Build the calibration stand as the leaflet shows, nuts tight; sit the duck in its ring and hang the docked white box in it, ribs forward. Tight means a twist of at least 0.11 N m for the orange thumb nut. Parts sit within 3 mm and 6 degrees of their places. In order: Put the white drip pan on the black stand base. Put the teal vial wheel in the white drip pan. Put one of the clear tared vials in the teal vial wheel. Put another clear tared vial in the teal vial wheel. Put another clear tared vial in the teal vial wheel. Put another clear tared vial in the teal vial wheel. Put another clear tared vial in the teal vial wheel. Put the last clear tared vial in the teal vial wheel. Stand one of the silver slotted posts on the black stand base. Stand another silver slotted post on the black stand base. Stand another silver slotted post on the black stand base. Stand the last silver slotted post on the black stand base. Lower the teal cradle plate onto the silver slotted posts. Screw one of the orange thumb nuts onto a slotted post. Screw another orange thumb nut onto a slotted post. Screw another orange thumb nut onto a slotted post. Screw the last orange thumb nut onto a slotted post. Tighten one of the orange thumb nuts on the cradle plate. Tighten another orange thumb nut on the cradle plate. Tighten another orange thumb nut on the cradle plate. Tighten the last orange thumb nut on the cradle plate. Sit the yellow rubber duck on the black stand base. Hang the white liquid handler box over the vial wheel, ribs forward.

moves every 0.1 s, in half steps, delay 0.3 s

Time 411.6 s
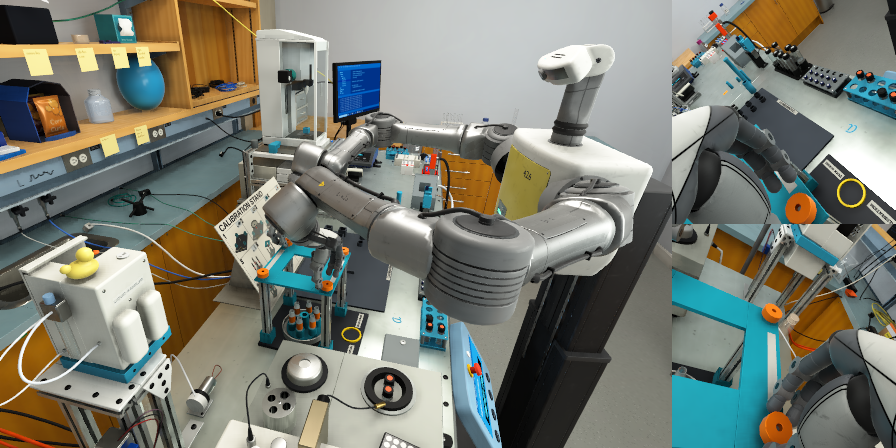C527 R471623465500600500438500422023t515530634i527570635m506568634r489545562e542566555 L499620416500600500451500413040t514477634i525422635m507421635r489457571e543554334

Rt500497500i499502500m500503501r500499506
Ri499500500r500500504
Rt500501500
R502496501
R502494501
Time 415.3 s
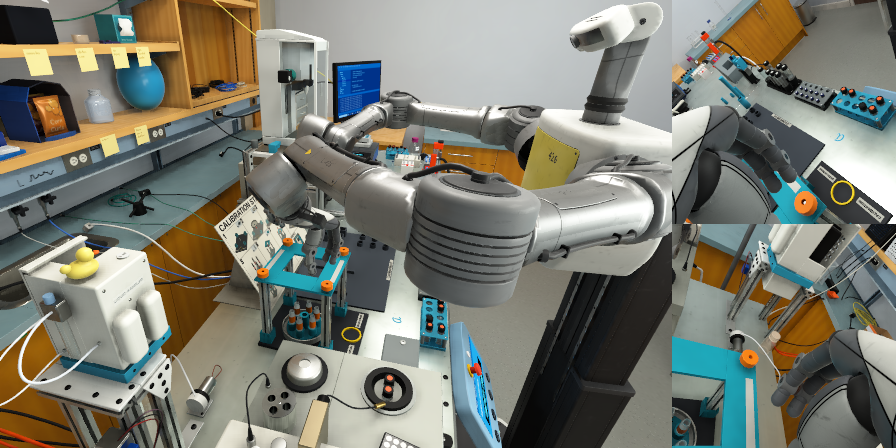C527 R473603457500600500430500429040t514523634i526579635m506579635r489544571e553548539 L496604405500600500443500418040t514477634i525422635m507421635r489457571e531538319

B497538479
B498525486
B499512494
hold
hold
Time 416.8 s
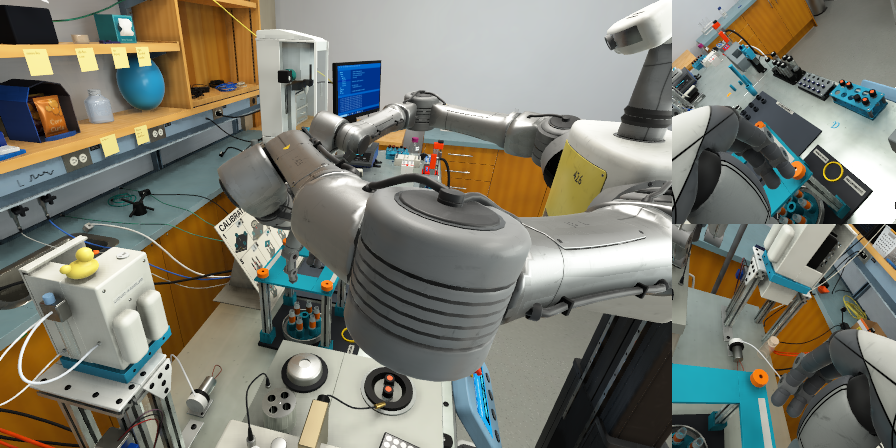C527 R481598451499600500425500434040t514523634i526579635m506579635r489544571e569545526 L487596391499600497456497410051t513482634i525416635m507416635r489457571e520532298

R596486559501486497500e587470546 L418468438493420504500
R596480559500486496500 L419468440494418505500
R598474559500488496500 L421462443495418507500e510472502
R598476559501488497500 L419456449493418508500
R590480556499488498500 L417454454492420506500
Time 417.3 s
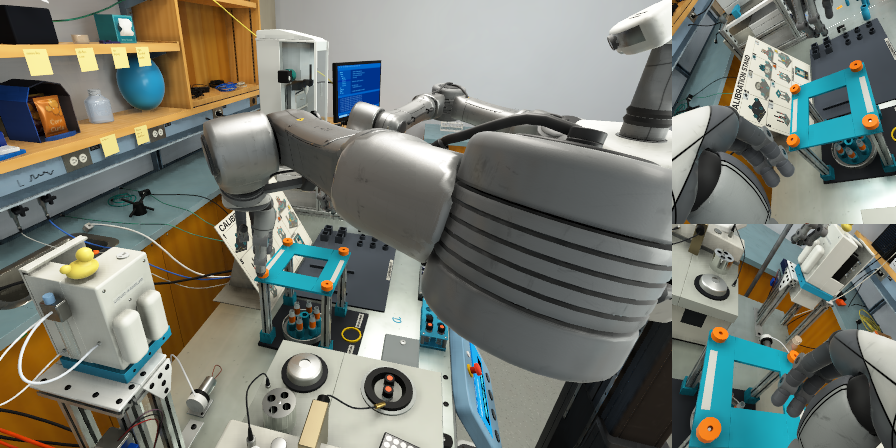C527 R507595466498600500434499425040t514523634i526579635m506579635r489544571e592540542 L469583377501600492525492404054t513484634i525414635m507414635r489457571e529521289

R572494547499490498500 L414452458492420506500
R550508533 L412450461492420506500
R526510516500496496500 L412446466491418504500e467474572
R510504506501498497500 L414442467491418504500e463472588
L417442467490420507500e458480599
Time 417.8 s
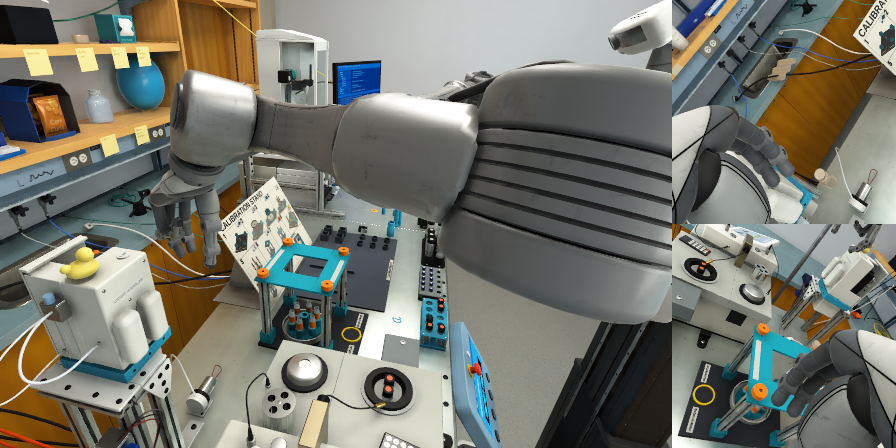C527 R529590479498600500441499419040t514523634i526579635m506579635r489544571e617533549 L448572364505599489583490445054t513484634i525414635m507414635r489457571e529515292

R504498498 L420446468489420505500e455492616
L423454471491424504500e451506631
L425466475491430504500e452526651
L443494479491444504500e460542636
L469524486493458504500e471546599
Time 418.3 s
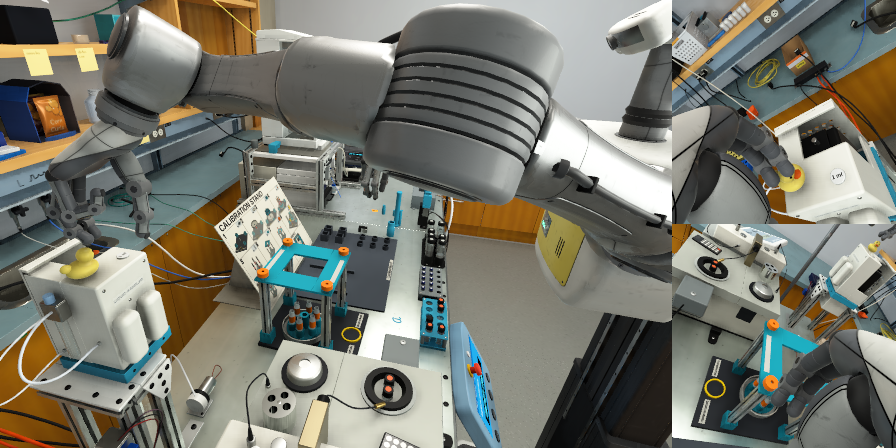C527 R532592482500600500443500418040t514523634i526579635m506579635r489544571e620532549 L426558356511599489599490514054t513484634i525414635m507414635r489457571e520509313

L489530492495476503500
L501516493495490503500
hold
hold
hold
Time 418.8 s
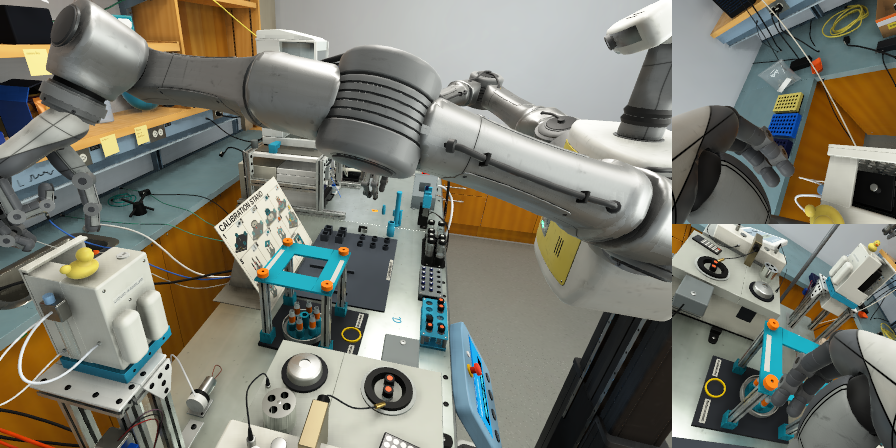C527 R532592482500600500443500418040t514523634i526579635m506579635r489544571e620532549 L413558352514599491583493555054t513484634i525414635m507414635r489457571e512516338

hold
L503502501
L504504498
hold
R503498496 L507500496
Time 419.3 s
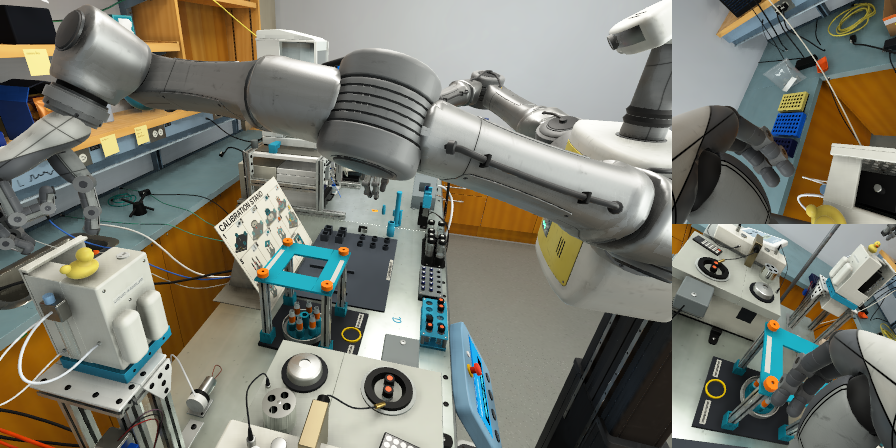C527 R533592482500600500443500418040t514523634i526579635m506579635r489544571e620532549 L413558351513599489582495556054t513484634i525414635m507414635r489457571e512516339

hold
hold
L509516500502506499500
L515532504502510499500
L518540500500510500500
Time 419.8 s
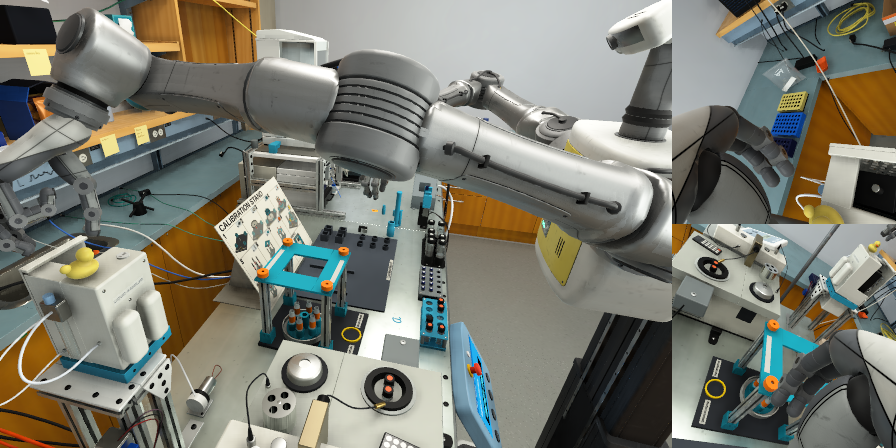C527 R532592482500600500443500418040t514523634i526579635m506579635r489544571e620532549 L413559352513599489583495556054t513484634i525414635m507414635r489457571e512516339

L515540499501508502500
L509538500
L505532502
L504520503
hold
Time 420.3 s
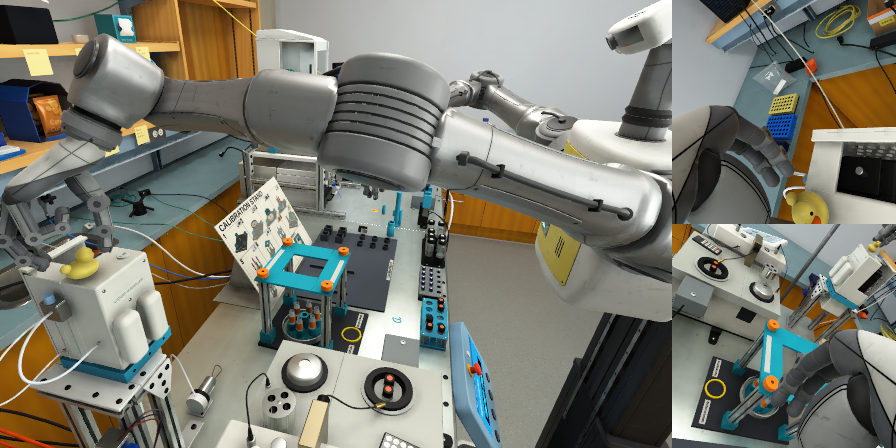C527 R532592482500600500443500418040t514523634i526579635m506579635r489544571e620532549 L415566352512599488586495551054t513484634i525414635m507414635r489457571e513517330

L504498498
hold
hold
hold
L503498496
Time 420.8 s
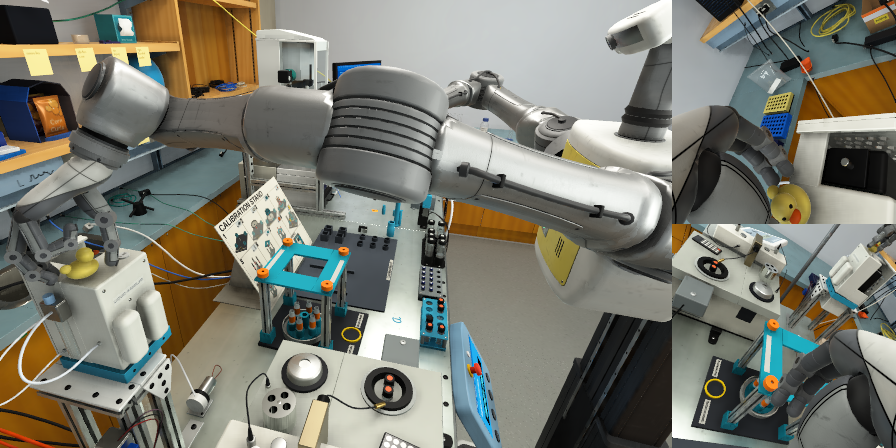C527 R532592482500600500443500418040t514523634i526579635m506579635r489544571e620532549 L415571353512599489586495550054t513484634i525414635m507414635r489457571e513519329

L504496496
hold
hold
hold
Lt501496500i500502500m500502500
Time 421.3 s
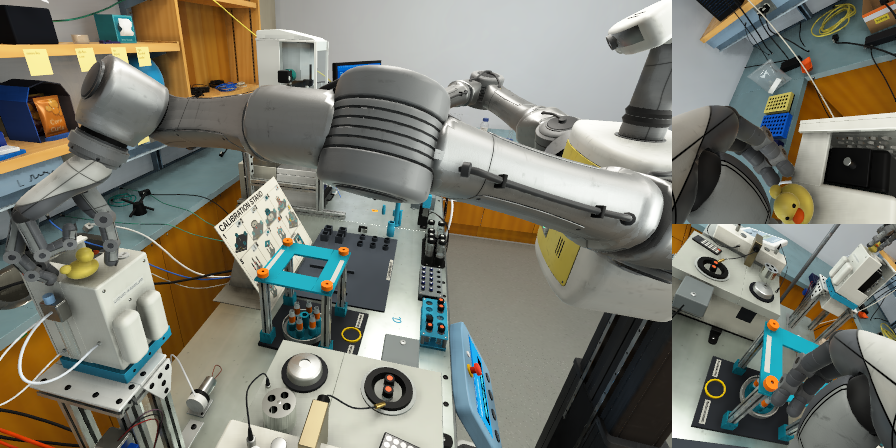C527 R532592482500600500443500418040t514523634i526579635m506579635r489544571e620532549 L415571353512599489586495550054t513484634i525414635m507414635r489457571e513519329

Lt501493500i500506500m500506500
Lt502490500i500509500m500509500
Lt502489500i500510500m500510500
Lt502490500i500510500m500510500
Lt500499500i500501500m500502500
Lt500494498i500504499m500504499r500500498
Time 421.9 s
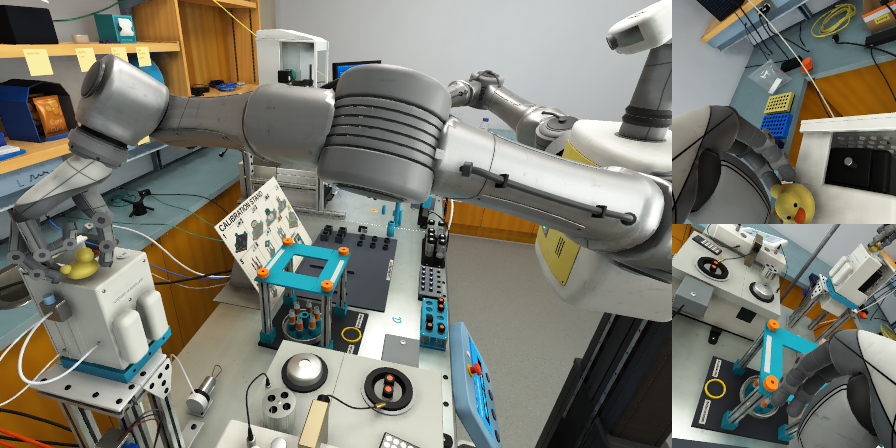C527 R532592482500600500443500418040t514523634i526579635m506579635r489544571e620532549 L415570352512599489586495550038t514476634i525422635m507422635r489457571e513519328

Lt501488497i499507499m500506498r500500497
L504490500t501486497i499508499m500507498r500500497
L508466503500502500500t501488497i499508498r500500497
L521454514500506500500t500491498r500500497e505476511
L550474538500514500500t500493498i499507498m500503499r500500497e513468485
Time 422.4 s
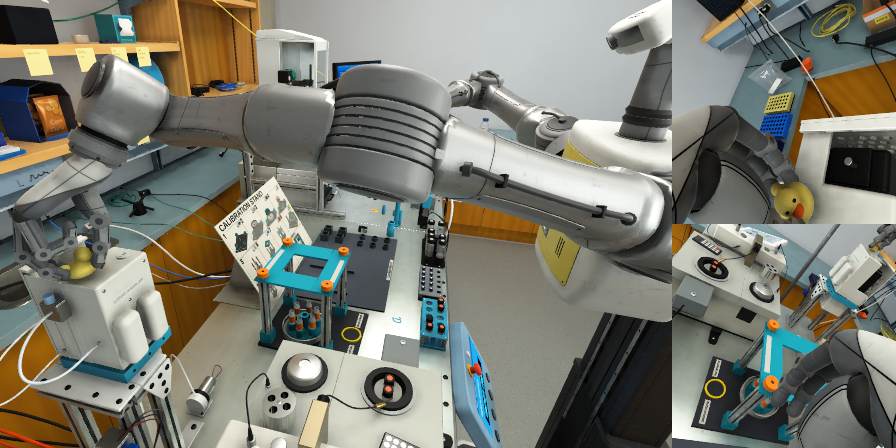C527 R532592482500600500443500418040t514523634i526579635m506579635r489544571e620532549 L415570352512599489586495550023t516468634i526428636m507431634r489457569e513519328

L574502559500520500500t500492498r500500497e517472467
L583518568502524499500t500491497r500499497e515482468
L585522572501526497500t500489497i499507498m499503499r500499497
L586526574501526497500t501487497i499508498m499504499
L586528575501526497500t501488497r500499498
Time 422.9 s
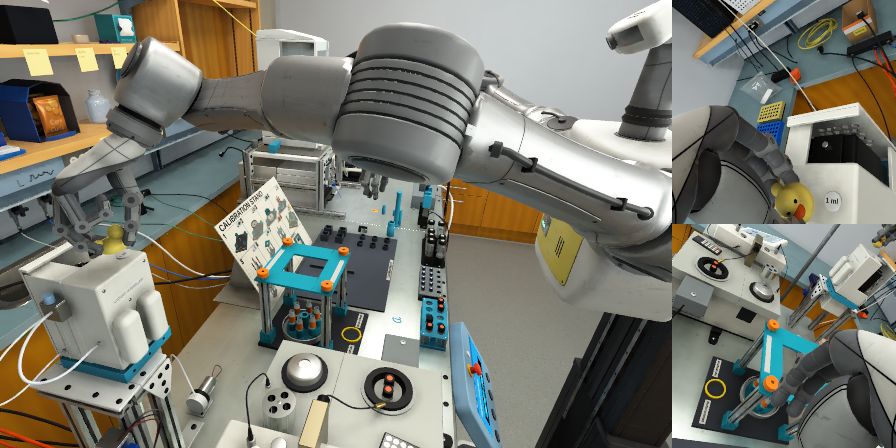C527 R532592482500600500443500418040t514523634i526579635m506579635r489544571e620532549 L426566362510599487591496541023t515468634i526428635m507431634r489456564e516512324

L588528575501526497500t500487497i499509498m500504499e503494496
L589528572501526497500t500488497r500498499e502492504
L591526571502526499500t500488497
L591526571502524499500t500488497
L590526574501524497500t500488497
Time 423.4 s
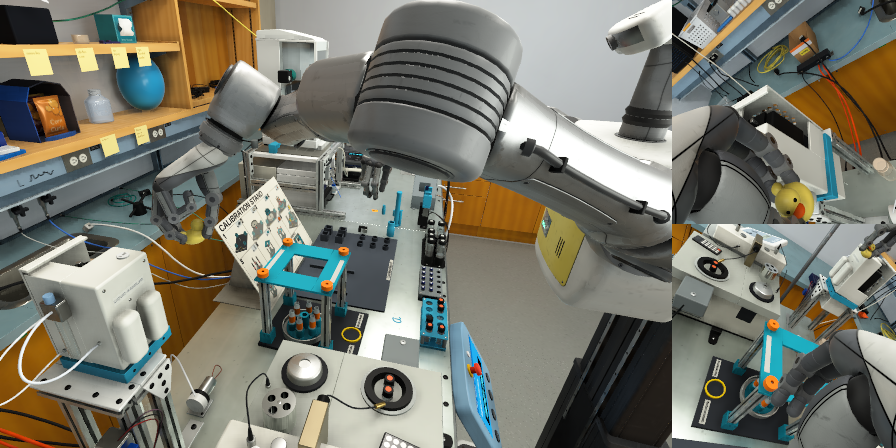C527 R532592482500600500443500418040t514523634i526579635m506579635r489544571e620532549 L447573381507599485598496519022t516467634i526428636m506432635r489455561e519509318

L588526575501526497500t500488497e491500531
L586528574501526497500t500488497e490500534
L586528571501526497500t500488497e489502537
L586528571501526497500t500488497e487506542
L587528568502526499500t500488497e487508546
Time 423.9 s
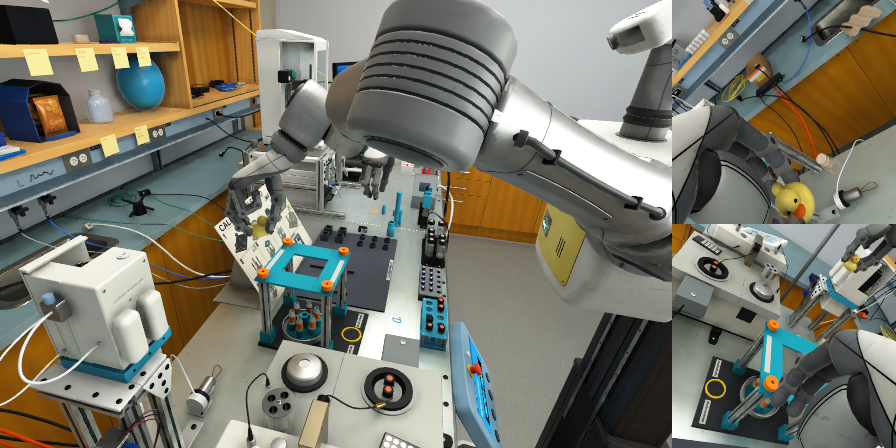C527 R532592482500600500443500418040t514523634i526579635m506579635r489544571e620532549 L469580399504599484600495496022t516468634i526429636m506432635r489453560e519507321

L588528570500526500500t500489497i498508498m500503499
L588528570500526500500t500489497
L588528570502526499500t500491497m500502499
L590526569501526497500t500489497e492512564
L590524569501526497500t500488497i499509498m500503499e495508572
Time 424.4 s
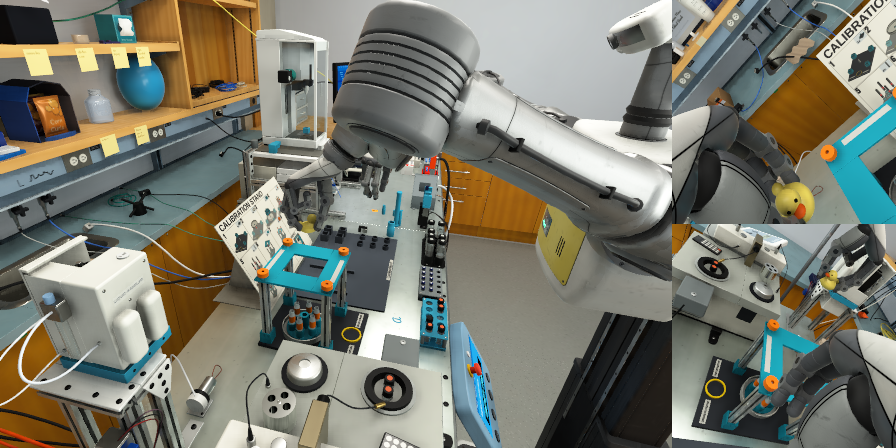C527 R532592482500600500443500418040t514523634i526579635m506579635r489544571e620532549 L491587418500598483596495474022t516468634i526428636m506432635r489453560e516508332

L587522568502524499500t500488497e497510575
L588526566502524499500t499490497m500502499
L587534562502526499500t499490497
L581546556502526499500t499492498i499507498
L573564544500522500500t499490498i499508498
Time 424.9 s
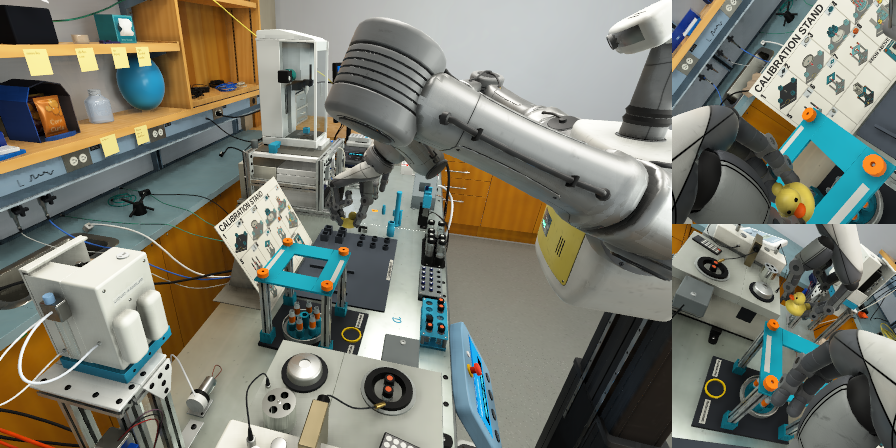C527 R532592482500600500443500418040t514523634i526579635m506579635r489544571e620532549 L513594437497599483588495453022t516468634i526428636m506432635r489453560e515510349

L559586529500518500500t499488497i499509497e492566560
L542600513502514499500t499488497e491574545
L521608494502510499500t499488497
L508610480502506499500t499487496m500503499
L496610469t499487496e481592489
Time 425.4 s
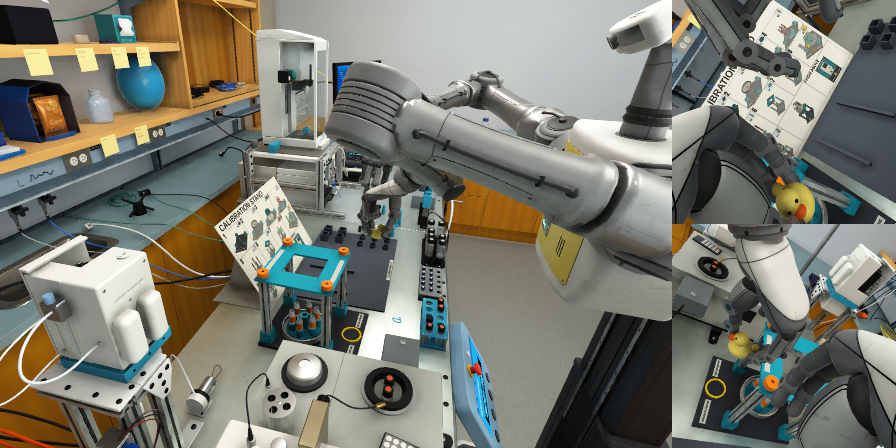C527 R532592482500600500443500418040t514523634i526579635m506579635r489544571e620532549 L531610449493598484577495437022t516468634i526429635m506432634r489453560e514520368

L491610464t499487496e485590483
L489610465t499488496e488592481
L489610465t499490497m501502500e494588479
L481604462t499491498i498508498m501501500e497580475
L472600461t499489498i498509498m500502500e497572468
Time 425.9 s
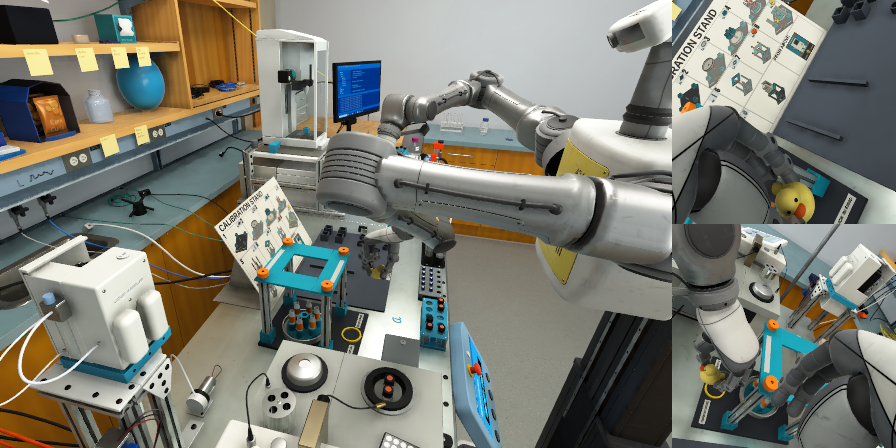C527 R532592482500600500443500418040t514523634i526579635m506579635r489544571e620532549 L532639444493599484575494434021t516467634i526428635m506432634r489453560e510542370

L456586461t499488497m500503499
L446570464t499487497
L448548472t499489497m500502499
L460530482t499490497
L478514491t499491498i499508498m500501500
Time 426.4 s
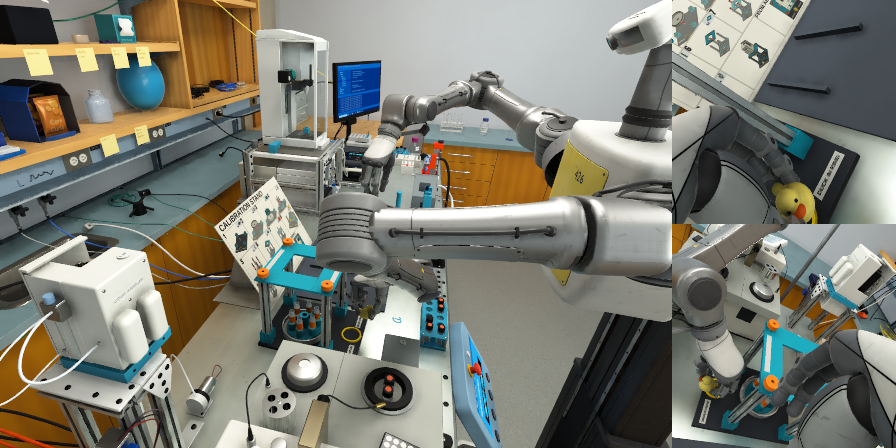C527 R532592482500600500443500418040t514523634i526579635m506579635r489544571e620532549 L524664435493598484575494434022t516468634i526429636m507432635r489453560e509562363

Lt498493498i499507498
Lt498494498i499506498m500499500
Lt498494498
Lt498493498m500500499
Lt499491498i499507499m500502500
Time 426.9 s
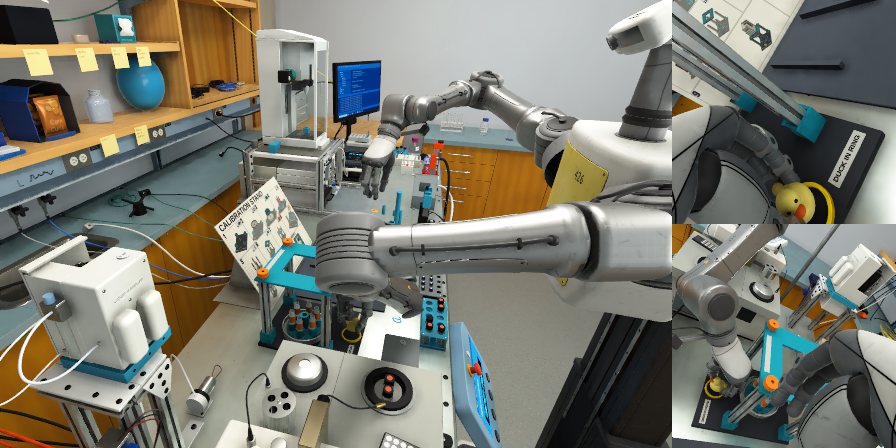C527 R532592482500600500443500418040t514523634i526579635m506579635r489544571e620532549 L517670433493599484575495434022t515468634i526429636m507432635r489453560e509567357

L501498497t499491498m500502500
L499498498t499490497i499508498
Lt499491498m500502499
Lt499491498i498508498
Lt499491498
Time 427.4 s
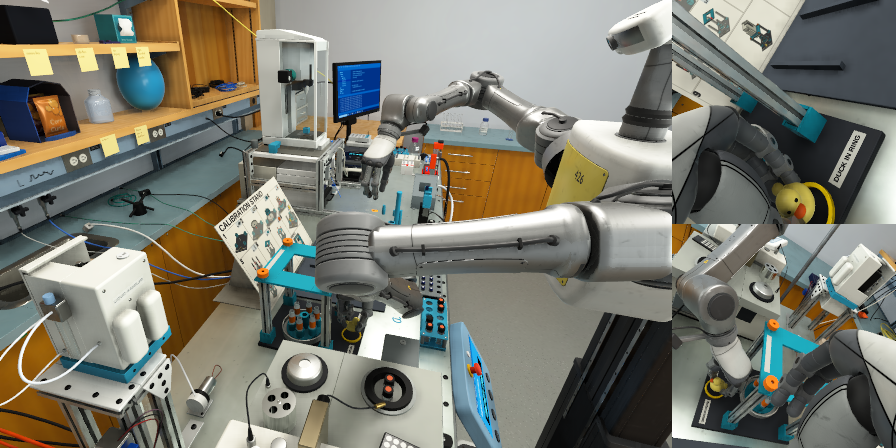C527 R532592482500600500443500418040t514523634i526579635m506579635r489544571e620532549 L517670433493599485575495434022t516468634i526429636m507431635r489453560e509567357

Lt499490498
L500502496t499490498
L499510494500502500500t499491498i499507498m500501500e501502502
L498514492500504500500t498493498
L499514494t498494498i499506498
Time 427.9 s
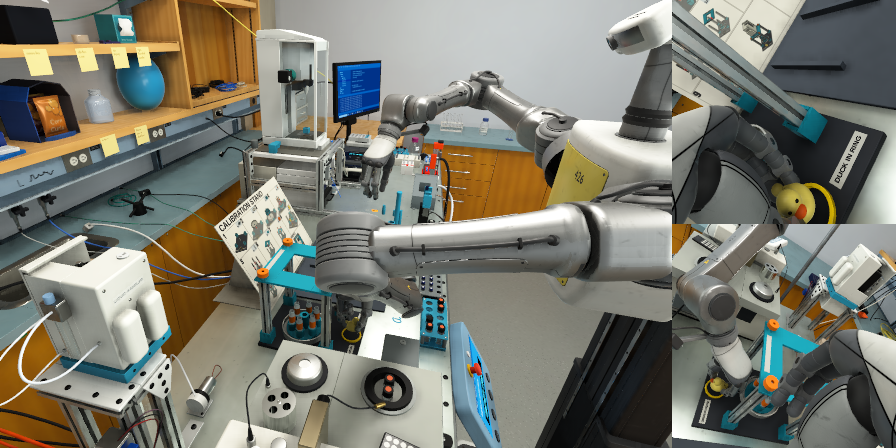C527 R532592482500600500443500418040t514523634i526579635m506579635r489544571e620532549 L516670433493599485575495434022t515468634i525429636m507432635r489453560e509567357

L500512496t498494498m500500499
L503512496t498493498r500501501
Lt499491498i499507499m500501500
Lt499490497i499507498
Lt499490498r500499499
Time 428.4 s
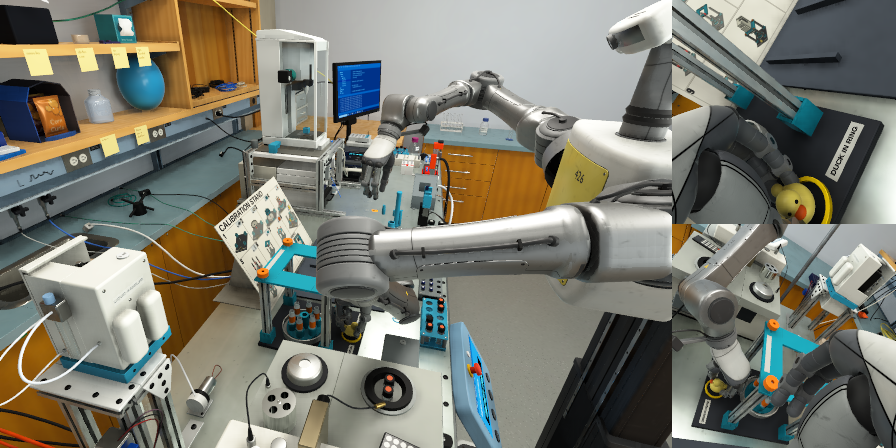C527 R532592482500600500443500418040t514523634i526579635m506579635r489544571e620532549 L516674432493599485574495432023t515469634i525429635m507432635r489453560e509568356

L502500499t498491498
Lt498492498
Lt499496499i500503500
Lt500499500i500499500m500499500r500501501
Lt500500499
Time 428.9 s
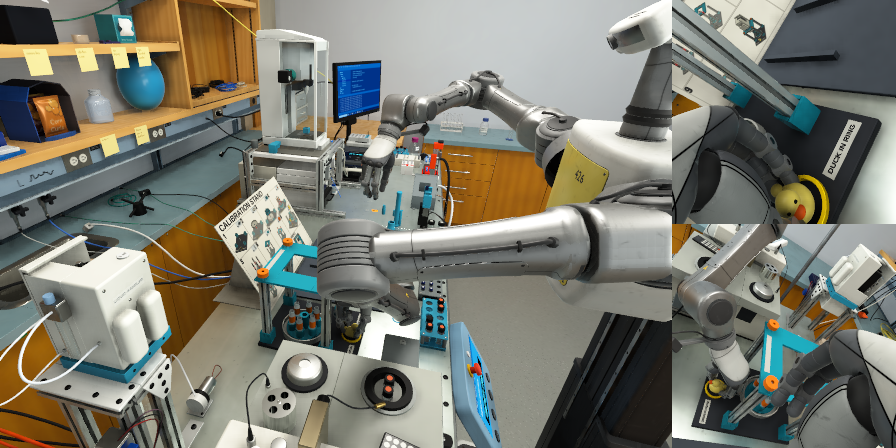C527 R532592482500600500443500418040t514523634i526579635m506579635r489544571e620532549 L516674432493599485574495432022t515469634i525429635m507432635r489453560e509569356

Li500498500m500498500
Lt500500499i500498500m500498500
Lt500501500i500496500m500497500
Lt499505500i500492500m500494500r500500501
Lt498510500i500487500m500490500r500502505
Lt498511500i501482500m500489500r500501506
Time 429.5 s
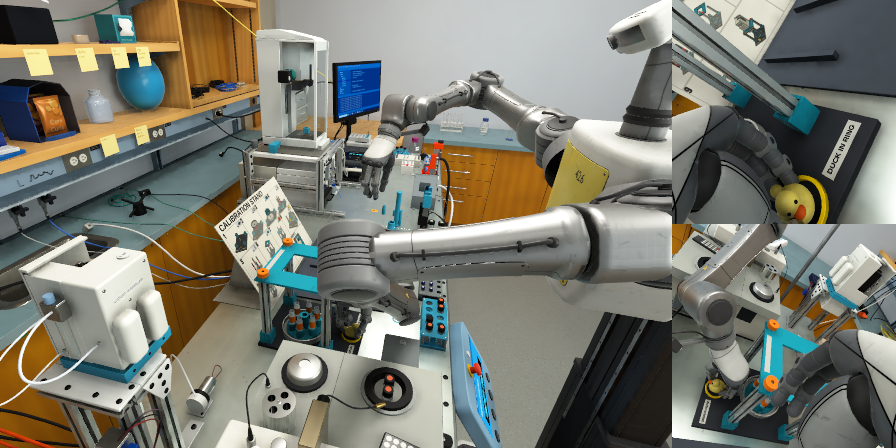C527 R532592482500600500443500418040t514523634i526579635m506579635r489544571e620532549 L516674432493599485574495432026t515471634i525429635m507430635r489454561e509569357

Lt499508500i501479501m500491500r500501506
Li501490500r500501505
L501498497i500503500
L502478495i500507500
L502452495r500500501e492460497
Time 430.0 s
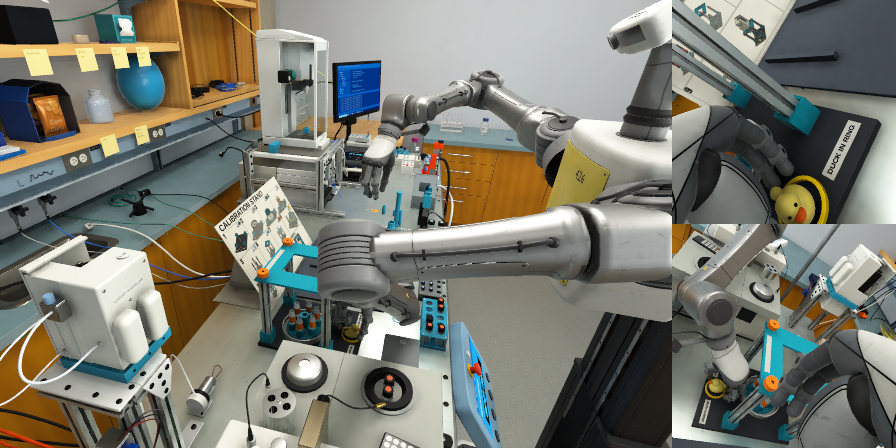C527 R532592482500600500443500418040t514523634i526579635m506579635r489544571e620532549 L516675432493599485574495432053t513482634i526410635m507417635r489456567e509569357

L518434500e492450502
L542428508e495448518
L560422517e499450530
L566416525e502446539
L554406529e503438538
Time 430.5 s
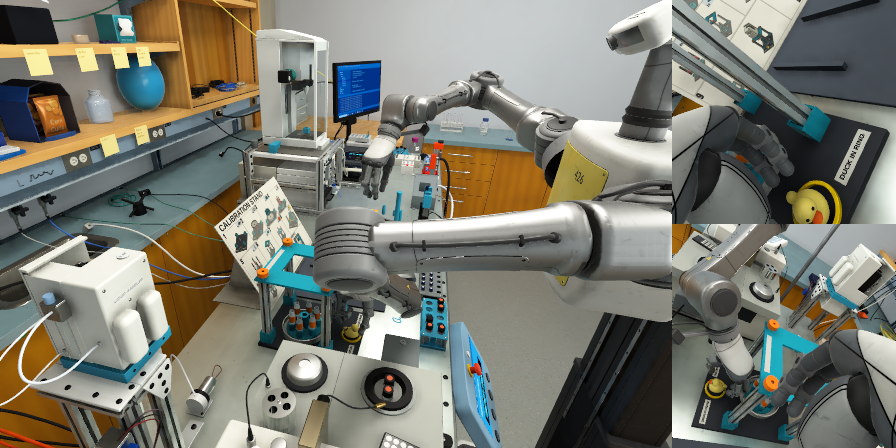C527 R532592482500600500443500418040t514523634i526579635m506579635r489544571e620532549 L517667432493599485574495432054t513484634i526414635m507415635r489457571e508563356

L533398531e505422533
L520388530e508412525
L517384530e509404518
L513380527e516400514
L508382525e520400508
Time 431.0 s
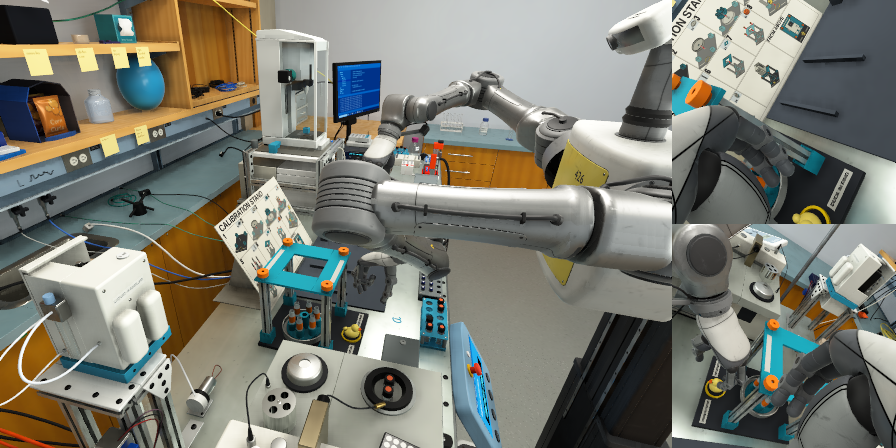C527 R533592482500600500443500418040t514523634i526579635m506579635r489544571e620532549 L530645438493599485574495433054t513484634i526414635m507415635r489457571e509548364

L506414517
L504458507
hold
hold
hold
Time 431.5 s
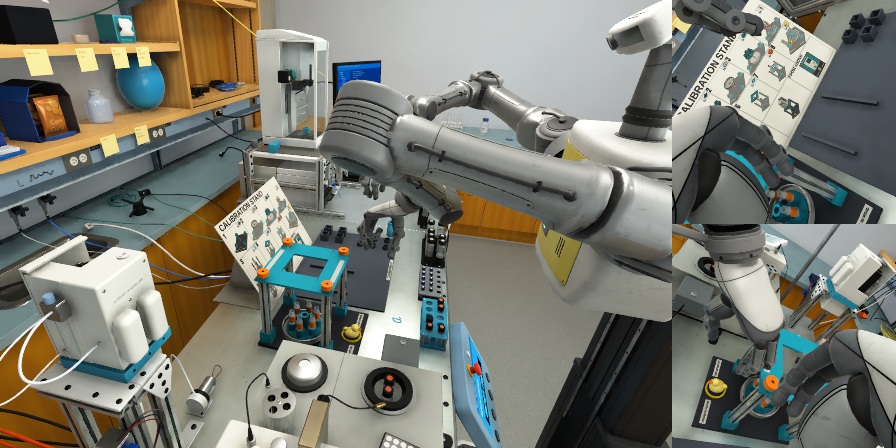C527 R533592482500600500443500418040t514523634i526579635m506579635r489544571e620532549 L532617445493599485574495432054t513484634i526414635m507415635r489457571e512525367

hold
Lt500501500i500499500
Lt498509501i500487499m500494500r500500503
Lt496527499i500467493m500481498r499496519
Lt494542490i499459486m500463490r497466545
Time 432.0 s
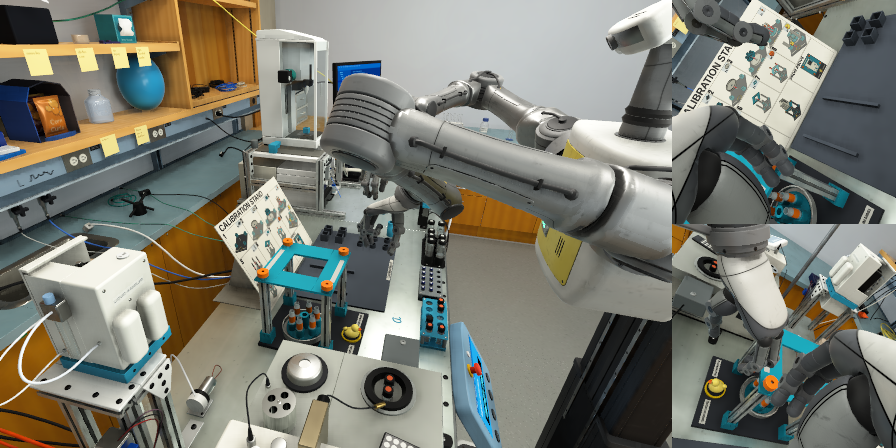C527 R532592482500600500443500418040t514523634i526579635m506579635r489544571e620532549 L532616446493599485574495432054t513484634i526414635m507415635r489457571e513524367

Lt495542482i499465483m500453479r497419540
Lt497527484i499476484r500410512
Lr503440489
Lm499494495
Lt500503497r501493496
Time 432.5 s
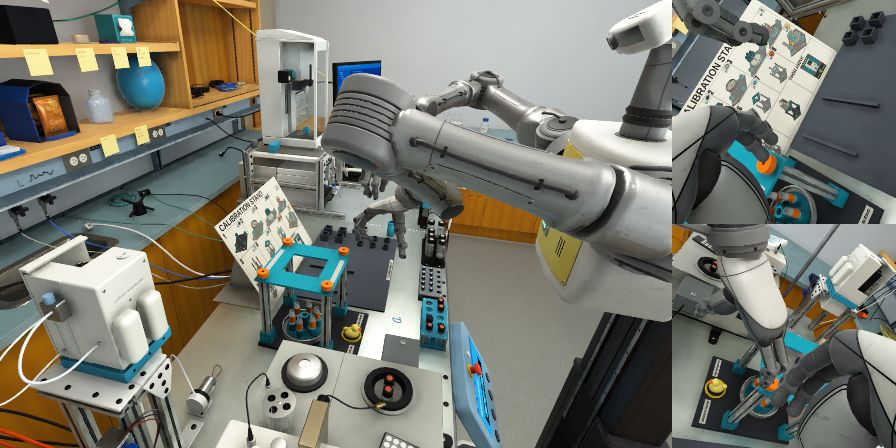C527 R532592482500600500443500418040t514523634i526579635m506579635r489544571e620532549 L532616446493599485574495432104t507527625i525370622m507375625r486419620e513524367

Lt500502498r500497498
L498486496t501493503i500503503m500503503r500501502
L488446495503498501500t500498500i500505505m500505505r500505505
L473410486503494501500t500497502i500505505m500505505
L454400471503492501500t500497502i500505505m500505505r500505505e513428436
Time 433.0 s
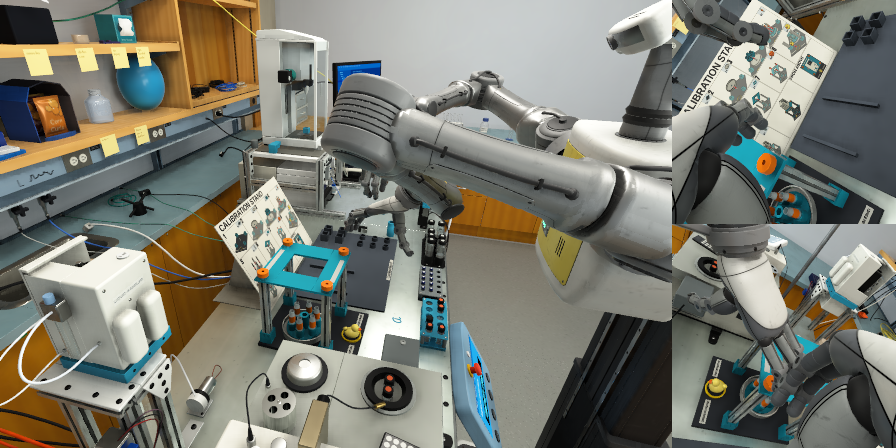C527 R532592482500600500443500418040t514523634i526579635m506579635r489544571e620532549 L532616446493599485574495432104t506538616i525358612m506357612r489357609e513524367

L438416455504490500500t500498501i500501500m501500500r500504504e511442419
L424436442504488500500t500495503i500502501m500501500
L414452431504488500500t500499500i500502502m500502502
L407460425504488500500t500498501i500502501m500502501
L406464424504488500500t500501499i501500500m500500501
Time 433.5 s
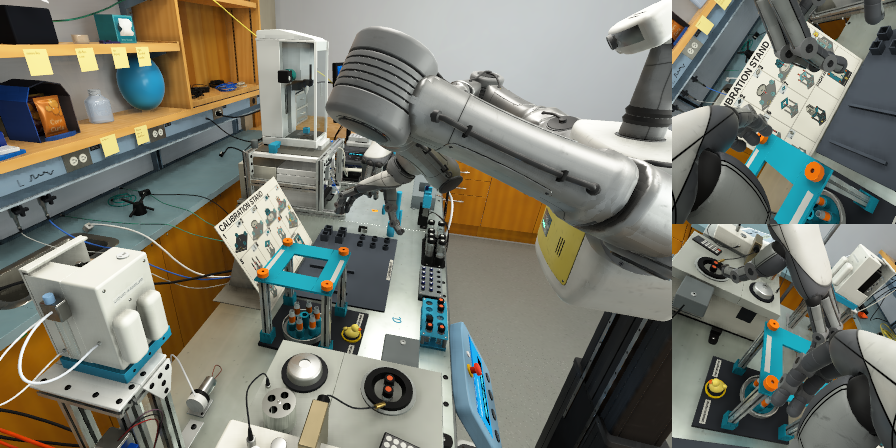C527 R533592482500600500443500418040t514523634i526579635m506579635r489544571e620532549 L523598441493599487577497436104t506532619i525365619m506364619r489364616e515511354

L412466425504486500500i500500501m500501501e516494414
L416468425505486502500e519494421
L416466425504486503500i500501501
L414468425504488503500
L412468425505488502500
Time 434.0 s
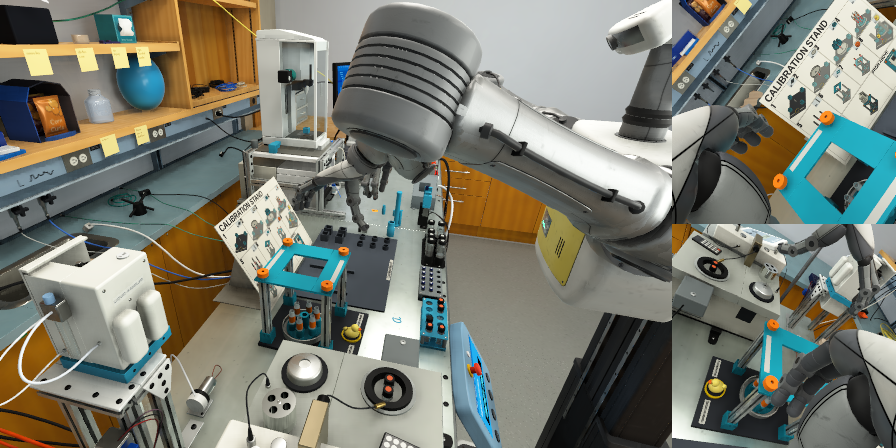C527 R532592482500600500443500418040t514523634i526579635m506579635r489544571e620532549 L500587423496599490583498445104t507530620i525366619m506365620r489366617e517508328

L412468425505486502500e519502448
L414466429504486500500e518498460
L414464431504488500500e515498468
L414466429504488503500
L414466425504486503500
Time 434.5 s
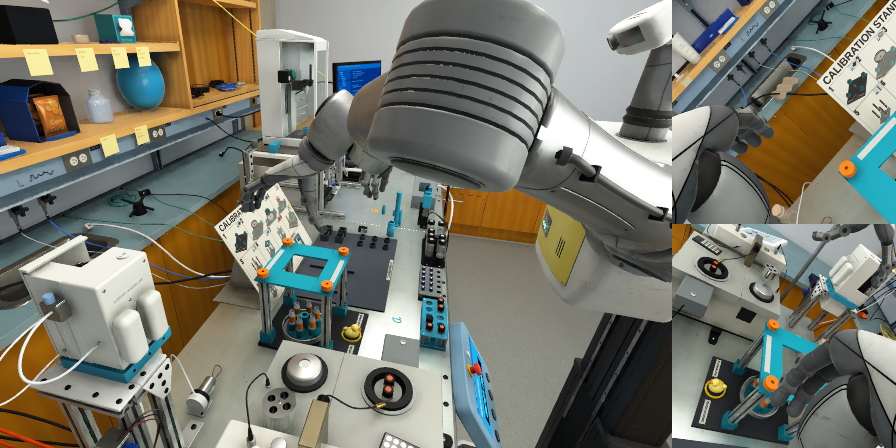C527 R532592482500600500443500418040t514523634i526579635m506579635r489544571e620532549 L477579405496600494589501455104t507531620i525367621m506366621r489366617e522508310

L414468425505486502500
L412468425505486502500
L412472425504488503500e500504496
L412474425504488503500e496504504
L409480433504490503500
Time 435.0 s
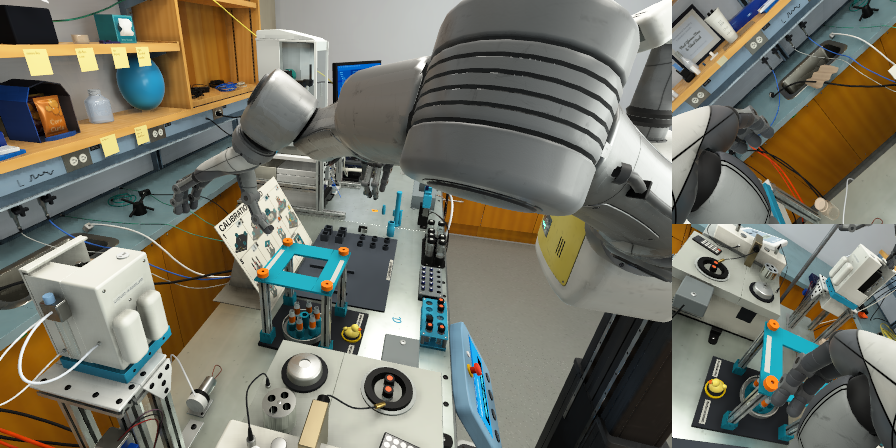C527 R532592482500600500443500418040t514523634i526579635m506579635r489544571e620532549 L454571387496600498594503465104t507531620i525367621m506366621r489366617e526508302

L405492440504492503500
L404502450
L410510458499496503500
L427510469499498503500
L448510481
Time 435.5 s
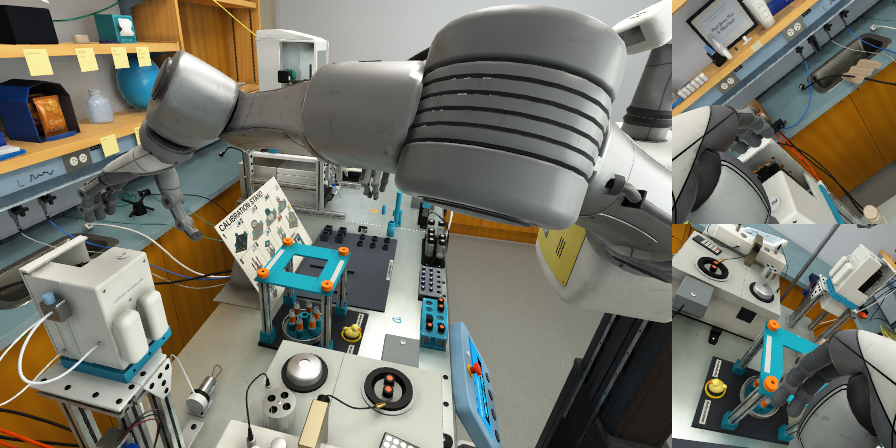C527 R532592482500600500443500418040t514523634i526579635m506579635r489544571e620532549 L430566370496600501597504474104t507531620i525367621m506366621r489366617e525511303

L476504492
hold
hold
hold
L504500498
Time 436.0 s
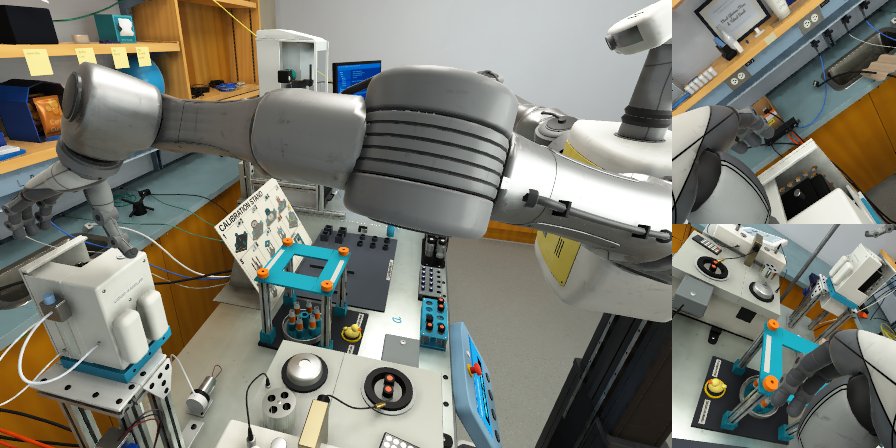C527 R532592482500600500443500418040t514523634i526579635m506579635r489544571e620532549 L412568362496600501597504475104t507531620i525367621m506366621r489366617e518517311

hold
L503510501e495502512
L502524504
L504532503500498500500
L503538501
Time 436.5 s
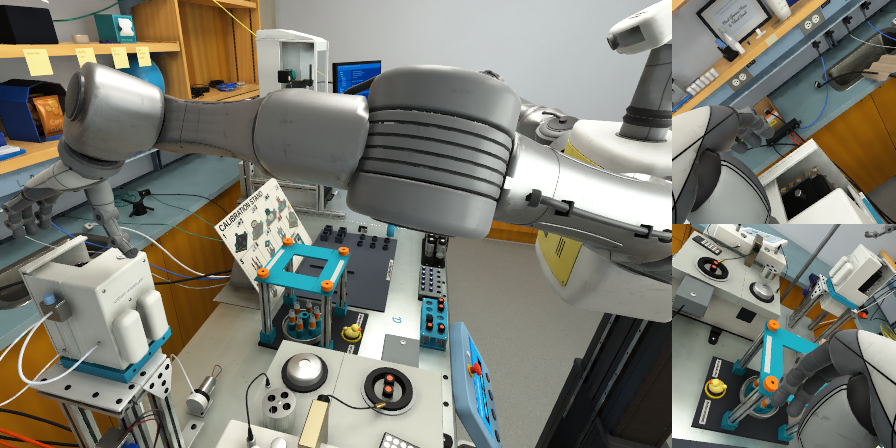C527 R532592482500600500443500418040t514523634i526579635m506579635r489544571e620532549 L413568362495600501597505476104t507531620i525367621m506366621r489366617e518517311

L504538498
L504534498
L504522496
L504510498
hold
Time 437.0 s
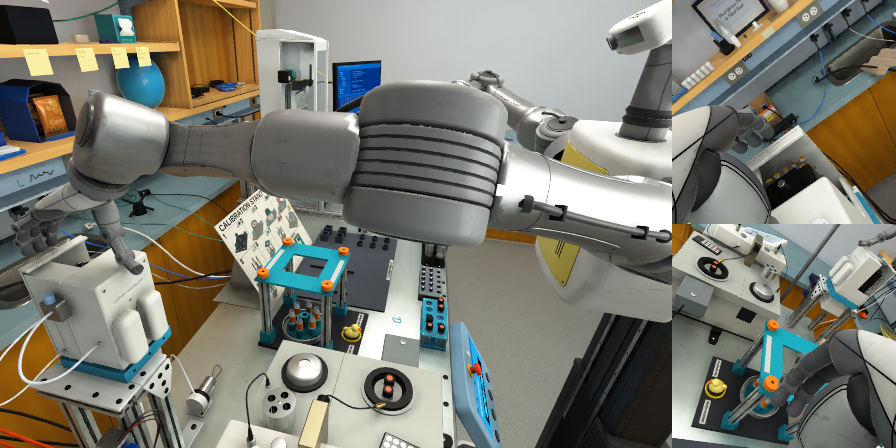C527 R532592482500600500443500418040t514523634i526579635m506579635r489544571e620532549 L412577363495600501597505476104t507531620i525367621m506366621r489366617e517520311

hold
Li500501501r500501501
Li500505504m500504504r500505504
Li500508506m500508506r500508506
Li500510507m500510507r500510507
